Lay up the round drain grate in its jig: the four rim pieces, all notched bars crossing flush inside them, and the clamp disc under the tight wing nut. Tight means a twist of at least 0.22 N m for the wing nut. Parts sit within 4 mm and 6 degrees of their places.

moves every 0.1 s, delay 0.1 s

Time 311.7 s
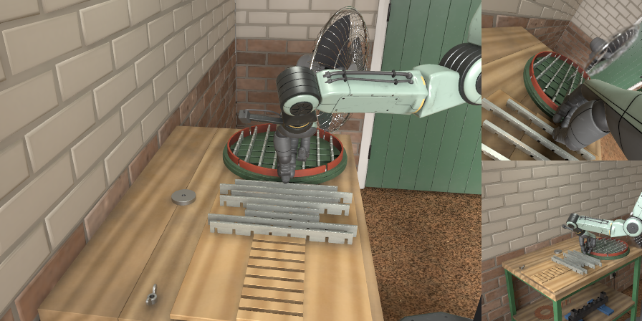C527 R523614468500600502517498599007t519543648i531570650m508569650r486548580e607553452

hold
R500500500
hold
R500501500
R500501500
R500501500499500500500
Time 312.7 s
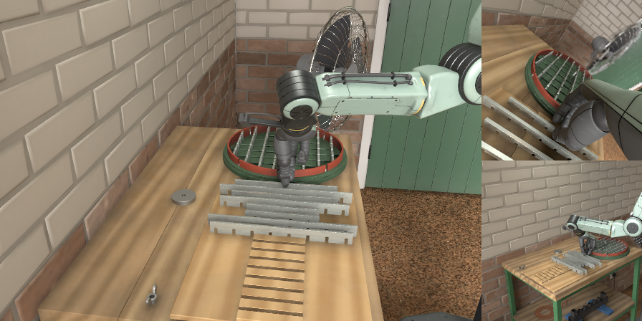C527 R523616468500600501516499599007t519543648i531570650m508569650r486548580e607553453

R500504499
R500504500
R501504500t500499500
R500503500
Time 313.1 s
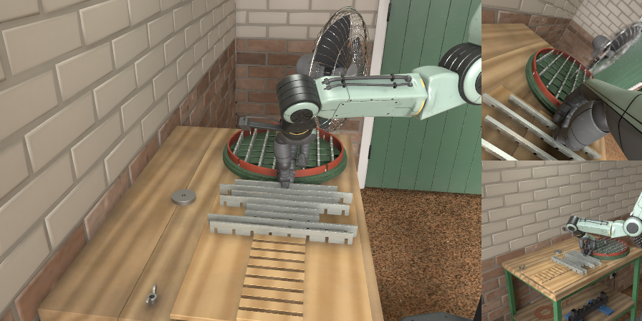C527 R523618468500600501516499599007t519543648i531570650m508569650r486548580e607553452

R500502499
R500501500
R500501500
R500501500
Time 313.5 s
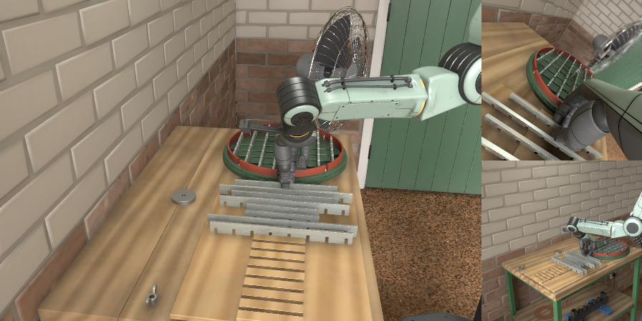C527 R523619468500600501516499599008t519543648i531570650m508569650r486548580e607553452

hold
Rt501499501
hold
hold
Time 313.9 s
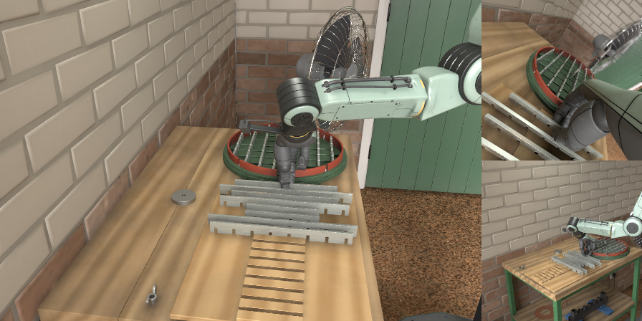C527 R523619468500600501516499599008t519543648i531570650m508569650r486548580e607553452

hold
Rt500501500i500499500
Rt500505498i500497499m500498499r500500499
Rt501510497i499495498m500496498r500500497
Rt501516495i499492497m499493497r500500496
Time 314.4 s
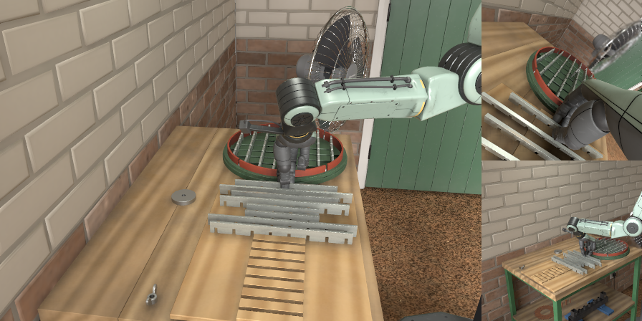C527 R523619468500600501516499599006t520544649i531569650m508569650r486548579e607553452

R500500500t502521492i498490496m499490496r500500496
Rt502519493r500500497
Rr500500497
Rr500501497
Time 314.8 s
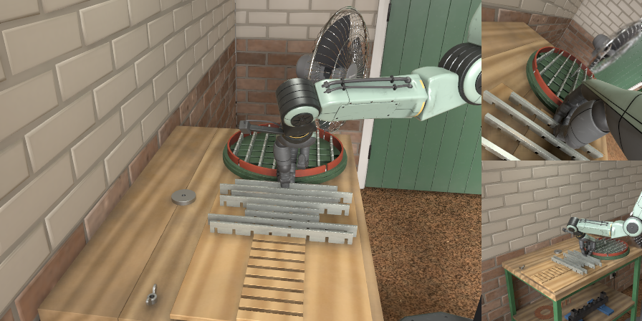C527 R523619468500600501516499599000t520548648i531567649m508567649r487549574e607553452

Rr500501497
Rr500501497
hold
Rr500501497
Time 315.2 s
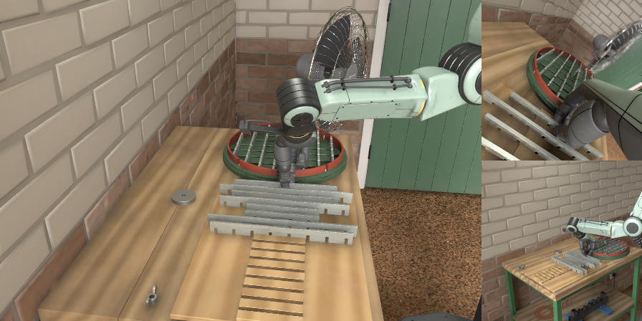C527 R523619468500600501516499599000t520548648i530567649m508567649r486550570e607553452

hold
hold
R500499499
hold
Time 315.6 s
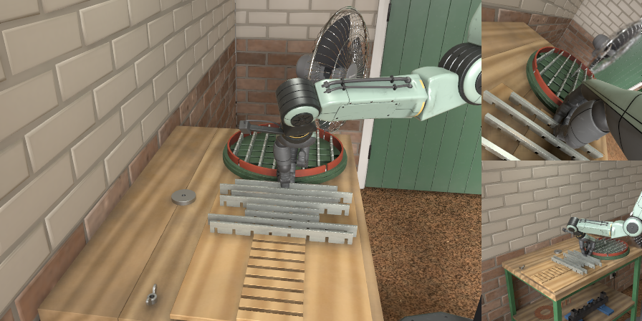C527 R523619468500600501516499599000t520548648i530567649m508567649r486551568e607553452

R499496499
R499494500
R500492500
R500490500
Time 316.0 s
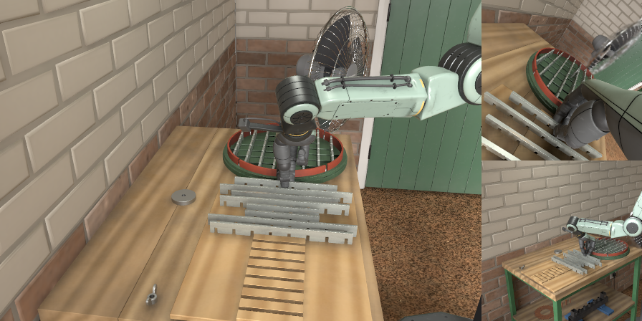C527 R523618468500600501516499599000t520548648i530567649m508567649r486551568e606553452

R500487501
R500484502
R501480507
R502477515
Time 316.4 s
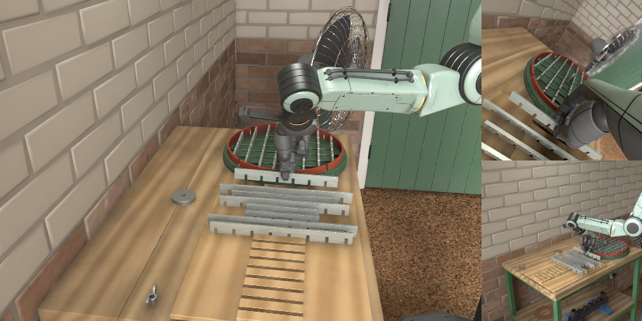C527 R523613468499600501516499599000t520548648i530567649m508567649r486551568e607554453

R504479529501500499500
R505484541502500499500
R505488544503500500500
R505490543503500500500
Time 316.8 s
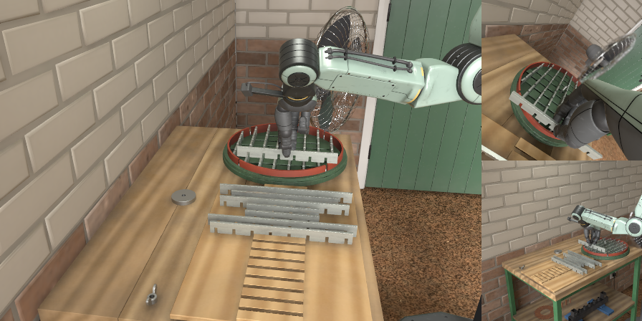C527 R524604480500600502516498599000t520548648i530567649m508567649r486551568e609554456

R504492544503500500500
R503495545503500500500
R504498546503500500500
R505500547503500500500
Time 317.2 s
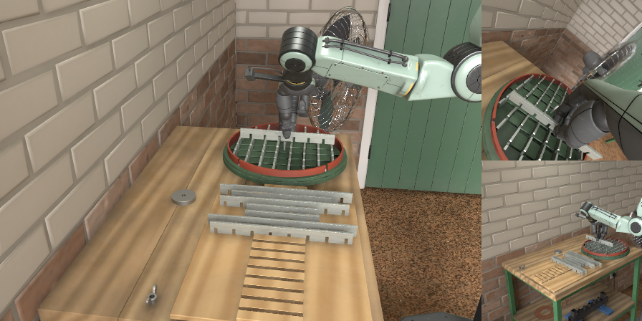C527 R526601500500600506516494599000t520548648i530567649m508567649r486551568e610555461

R505499546
R505498545502500500500
R506498545
R507500545
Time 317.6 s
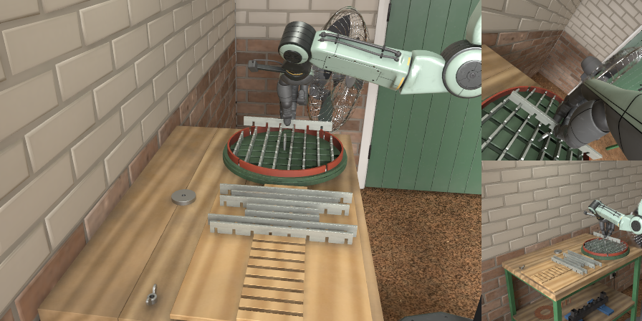C527 R529601523501600508516492598000t520548648i530567649m508567649r486551568e610555466

R505505540
R503510534
R501515523
R499517512
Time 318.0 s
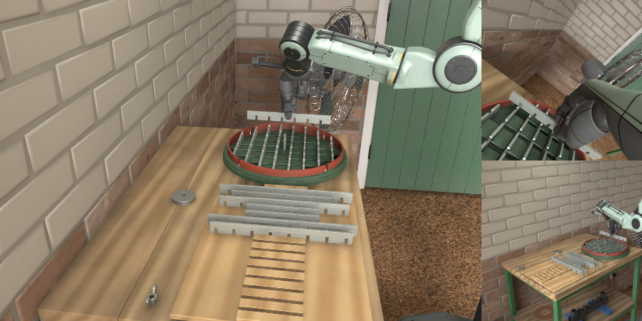C527 R531604540501600508516492598000t520548648i530567649m508567649r486551568e609554471

R499515504
R499510500
R500505499t501518493m499490495r500501500
hold
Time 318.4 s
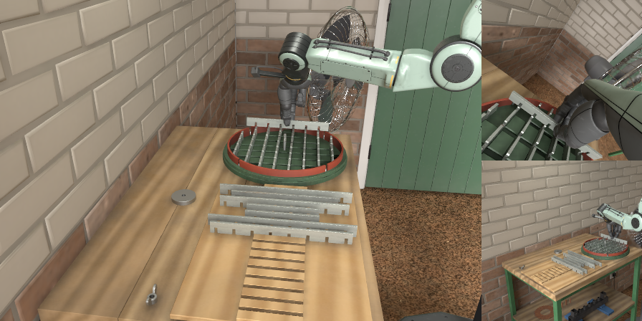C527 R531610542501600509516491598000t520548648i530567649m508567649r486551568e608553472

hold
R500499500
hold
R500500500501500500500
R499501500
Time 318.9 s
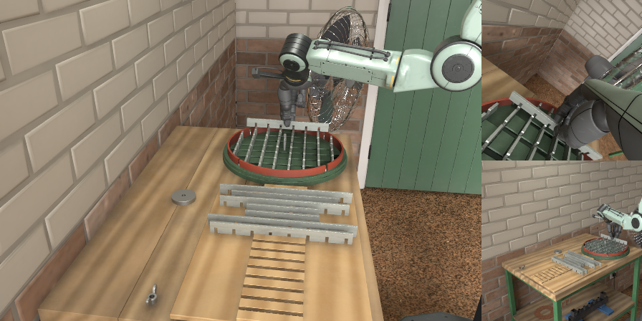C527 R531610542501600509516491598000t519548648i530567649m507567649r486552568e609553472

R499502499501499500500
R499501499
R500502499502500499500
R500501499502500499500
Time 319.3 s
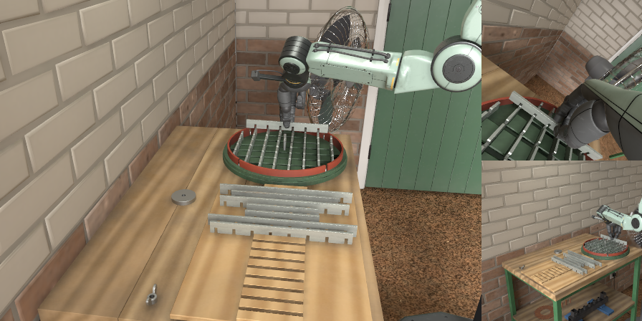C527 R531611542501599510515490598000t519548648i530567649m507567649r486552568e609553472

R500501499502499500500
R499501499501499500500
R499501500
R499500500501500500500
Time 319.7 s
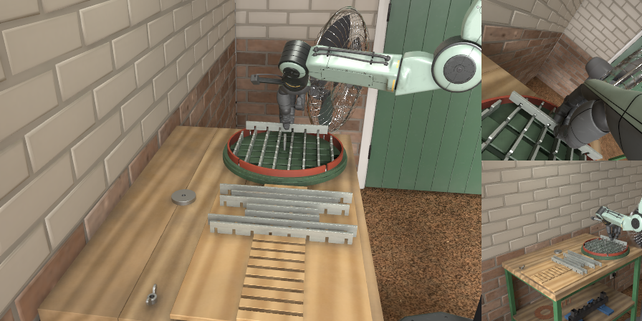C527 R530612541502599513514487598000t519548648i530567649m507567649r486552568e609553471

hold
hold
R501499500
hold
hold
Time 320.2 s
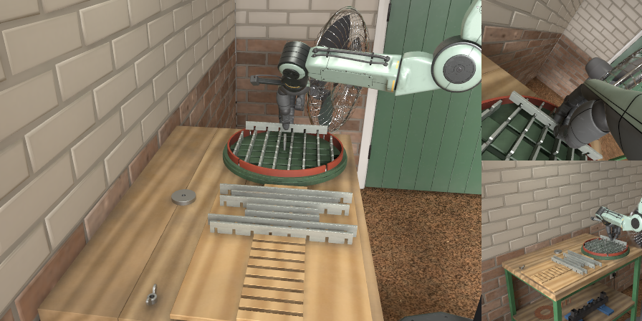C527 R530612541502599514514486598000t519548648i530567649m507567649r486552568e609553471

hold
R500498500
hold
R500498500
R501498500
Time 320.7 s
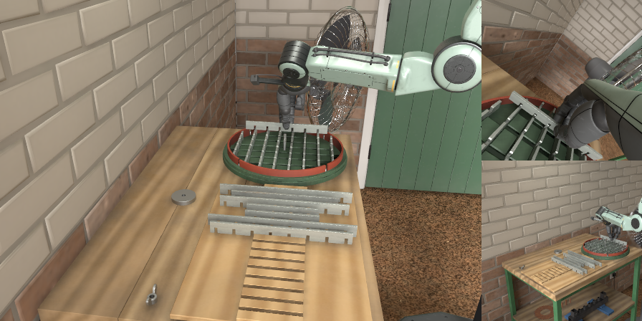C527 R530612541502599514514486598000t519548648i530567649m507567649r486552568e609553471

R500498500
R500498499
hold
hold
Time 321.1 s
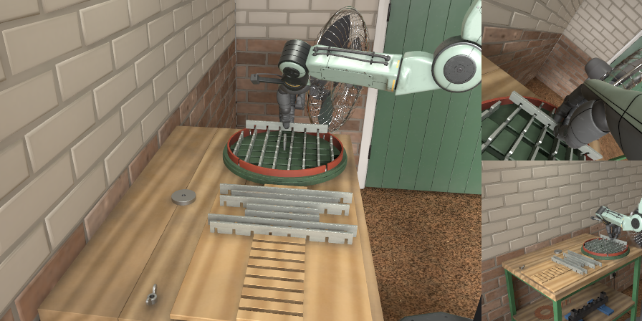C527 R531611541502599514514486598000t519548648i530567649m507567649r486552568e609553471

R500499500
hold
hold
hold
R501500500
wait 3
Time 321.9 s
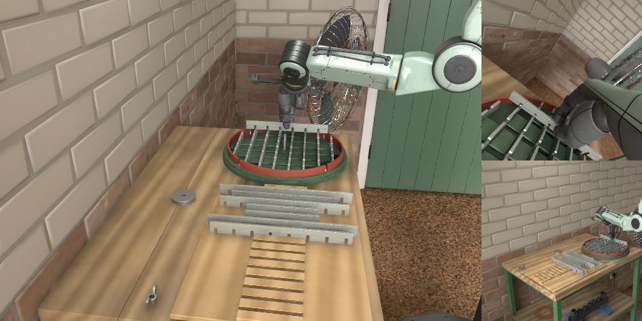C527 R531611541502599514514486598000t519548648i530567649m507567649r486552568e609554471

hold
R500500500
R500501500
R500501500
R500501500
R500502499
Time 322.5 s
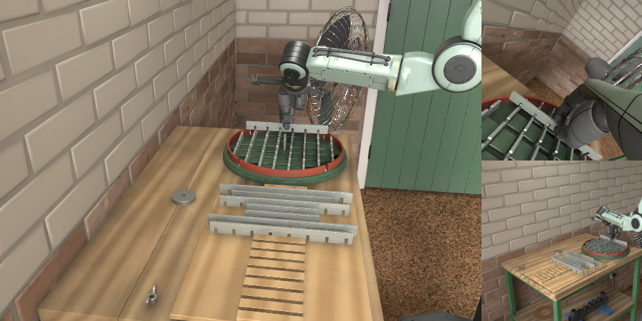C527 R531612541502599514514486598000t519548648i530567649m507567649r486552568e609553471

R500503499
R500503500
R500502500
R500501500
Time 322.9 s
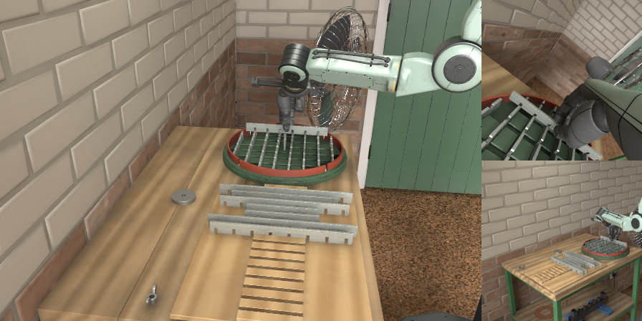C527 R531614541502599514514486598000t519548648i530567649m507567649r486552568e609553471

R501501500
R501501500
hold
Rt500517493m500490494
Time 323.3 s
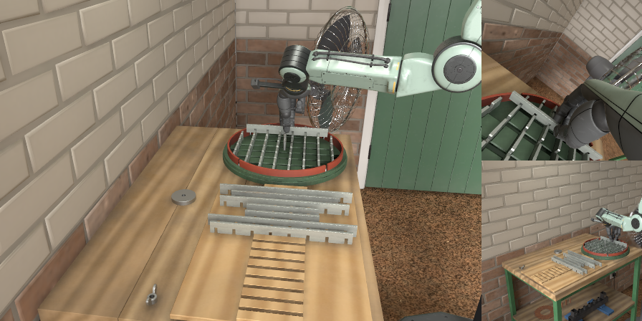C527 R531614541502599514514486598000t519548648i530567649m507567649r486552568e609553471

hold
hold
R500500500
R500501500
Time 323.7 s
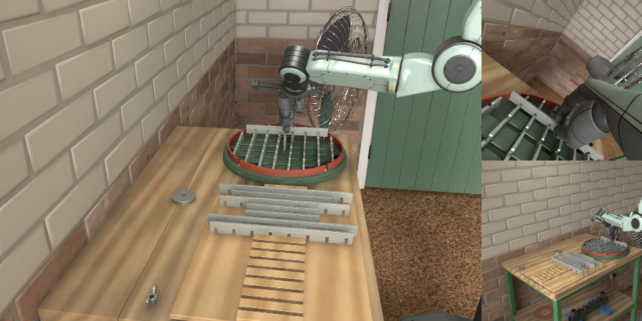C527 R531615541502599514514486598000t519548648i530567649m508566648r486552568e609553471

hold
R500500500
R500501500
R501501500
R501502500
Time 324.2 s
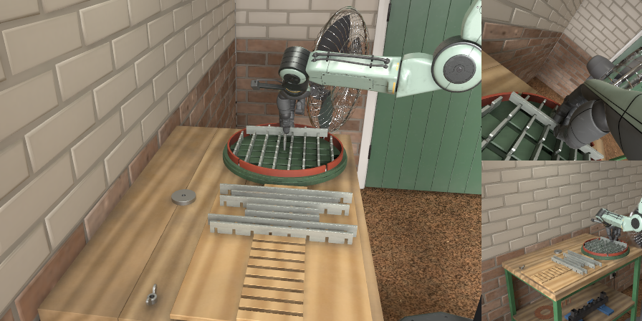C527 R531615542502599514514486598000t519548648i530567649m508566648r486552568e609553471

hold
R500499500
hold
hold
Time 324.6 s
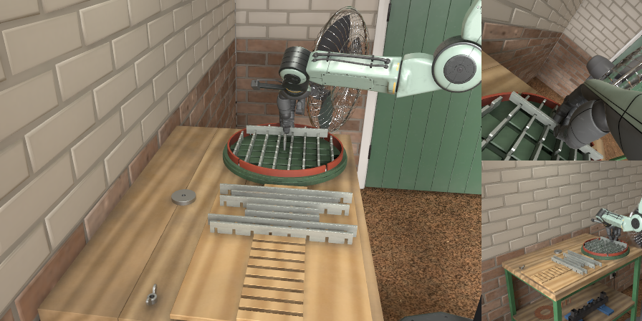C527 R531615541501599514514486598000t519548648i530567649m508566648r486552568e609553471

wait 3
R501500500t500513495i499494498m499493497
Rt500504499i500498500m500498499
Rt500499500i500501500m500501500
hold
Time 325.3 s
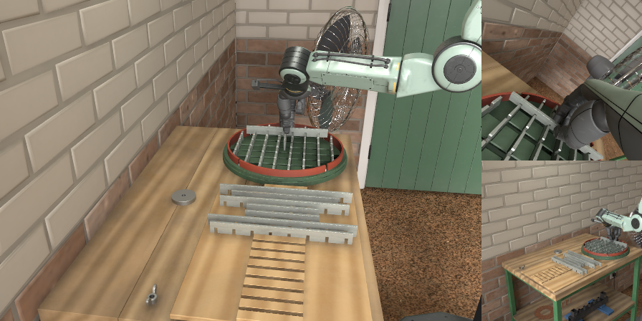C527 R531615542502599514514486598001t519547648i531567649m508567649r486552568e609553471

hold
hold
R500499499t500499500i500501500r500499502
R500494499499500500500
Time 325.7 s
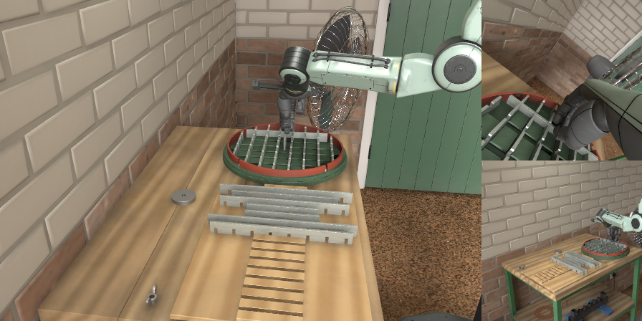C527 R531615542502599514514486598002t519546648i530567649m508567648r486552568e609553471

R500488498498500500500t500498501m500501501r500498505
R500481495498500500500t500498501i500501501m500502501r500499506
R499478488497500500500t500498501r500499507
R497479476496500500500r500499506
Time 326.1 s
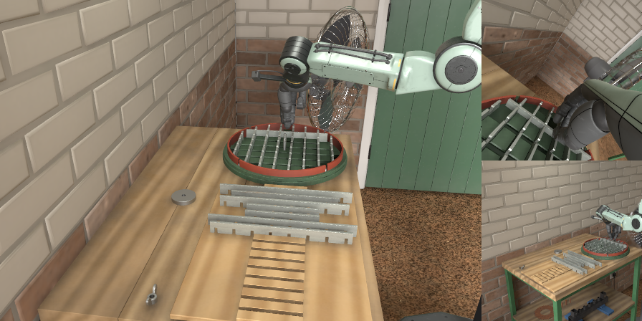C527 R531610540501599512514488598005t519544648i530569649m508568649r487549573e609554471

R497482464496500500500t500499500r500499504
R497490457497500500500m500501500
R497497455498500500500i500501500r500500501
R498500456498500500500
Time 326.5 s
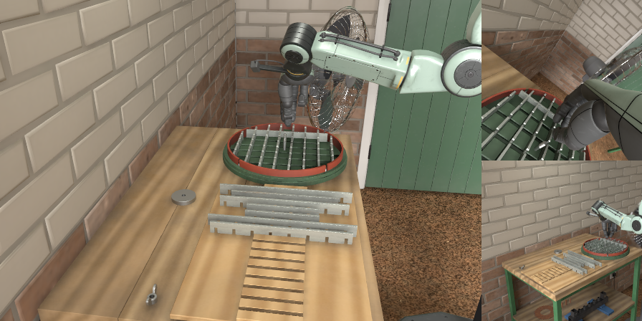C527 R530603523501600507514493599008t519543649i530569650m508570649r487548579e611555467

R499500456497500500500
R500500455
R501501454498500500500
R500503453
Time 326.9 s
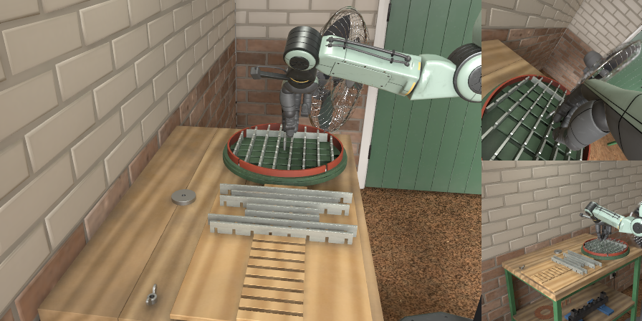C527 R529602504500600505514495599008t519543649i530570650m508570649r487548579e613556462

R499504453498500499500
R499505454498501499500
R499506454498501500500
R499507455
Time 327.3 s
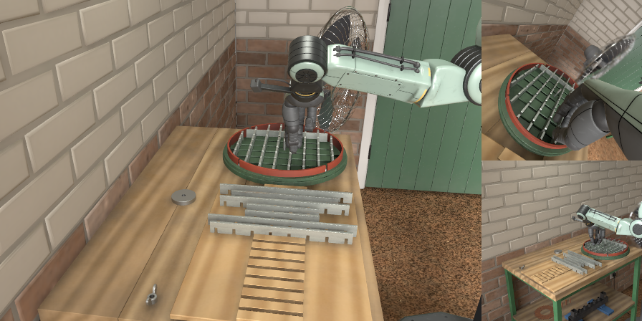C527 R529604483500600503515497599008t519543649i530570650m508570649r487548579e614556457

R498508458499501500500
R497510462
R496513468
R496515478
